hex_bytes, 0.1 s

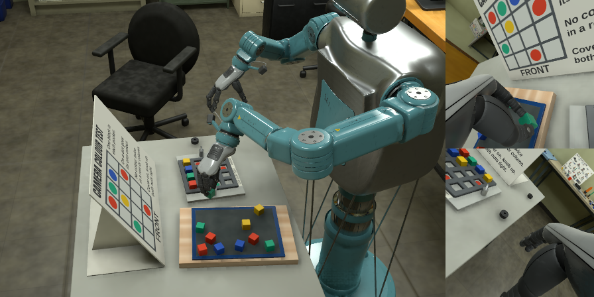R 35 946 1514, 10 99 3, -95 11 -30, 96, tips 15 -12 123, 21 106 124, 4 106 125. L -21 937 1067, 0 100 0, 55 0 83, 7, tips 15 -31 124, 15 -61 125, 7 -44 64. Base. Camera 1024, 1 60 80, 100 -2 0

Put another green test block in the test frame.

80080080080080080000080080080080080080080080080089086D7FD8067FE8D9FFF800800800800800800800800800800800800
